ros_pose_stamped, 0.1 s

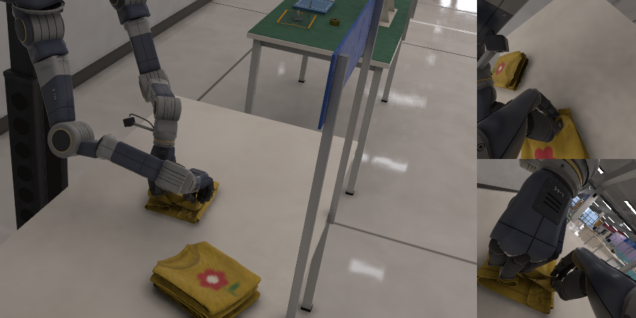R 523 -135 56, 1 28 -96, 0 96 28, 0, tips 15 44 122, 20 57 126, 4 55 125, -12 50 122, -28 52 109. L 409 -152 57, -12 22 -97, -39 89 25, 0, tips 15 -41 123, 16 -56 126, 4 -53 125, -13 -48 122, -28 -50 109. Base. Camera 1128 -1479 1051, -29 81 -50, 91 40 11
right_pose: {position: {x: 0.5230, y: -0.1348, z: 0.0565}, orientation: {x: 0.000, y: 0.990, z: 0.144, w: 0.003}}
right_gripper: {position: 0.0000}
right_thumb: {thumb_x: 0.0154, thumb_y: 0.0440, thumb_z: 0.1219}
right_index: {index_x: 0.0202, index_y: 0.0569, index_z: 0.1257}
right_middle: {middle_x: 0.0035, middle_y: 0.0548, middle_z: 0.1246}
right_ring: {ring_x: -0.0125, ring_y: 0.0497, ring_z: 0.1218}
right_little: {little_x: -0.0277, little_y: 0.0521, little_z: 0.1090}
left_pose: {position: {x: 0.4092, y: -0.1519, z: 0.0567}, orientation: {x: 0.204, y: -0.971, z: -0.121, w: 0.034}}
left_gripper: {position: 0.0000}
left_thumb: {thumb_x: 0.0145, thumb_y: -0.0408, thumb_z: 0.1229}
left_index: {index_x: 0.0162, index_y: -0.0560, index_z: 0.1256}
left_middle: {middle_x: 0.0036, middle_y: -0.0530, middle_z: 0.1246}
left_ring: {ring_x: -0.0129, ring_y: -0.0482, ring_z: 0.1221}
left_little: {little_x: -0.0277, little_y: -0.0498, little_z: 0.1092}
base: {forward: 0.0000, left: 0.0000, turn_left: 0.000}

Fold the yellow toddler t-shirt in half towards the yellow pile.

right_pose: {position: {x: 0.5240, y: -0.1376, z: 0.0486}, orientation: {x: 0.000, y: 0.989, z: 0.149, w: 0.002}}
right_thumb: {thumb_x: 0.0184, thumb_y: 0.0670, thumb_z: 0.1109}
right_index: {index_x: 0.0195, index_y: 0.0388, index_z: 0.1183}
right_middle: {middle_x: 0.0043, middle_y: 0.0474, middle_z: 0.1209}
right_ring: {ring_x: -0.0125, ring_y: 0.0496, ring_z: 0.1218}
right_little: {little_x: -0.0275, little_y: 0.0528, little_z: 0.1090}
left_pose: {position: {x: 0.4101, y: -0.1547, z: 0.0480}, orientation: {x: 0.204, y: -0.970, z: -0.126, w: 0.033}}
left_thumb: {thumb_x: 0.0193, thumb_y: -0.0667, thumb_z: 0.1099}
left_index: {index_x: 0.0192, index_y: -0.0369, index_z: 0.1177}
left_middle: {middle_x: 0.0044, middle_y: -0.0452, middle_z: 0.1207}
left_ring: {ring_x: -0.0129, ring_y: -0.0483, ring_z: 0.1220}
left_little: {little_x: -0.0276, little_y: -0.0502, little_z: 0.1092}
base: {forward: 0.0001, left: 0.0000, turn_left: 0.000}
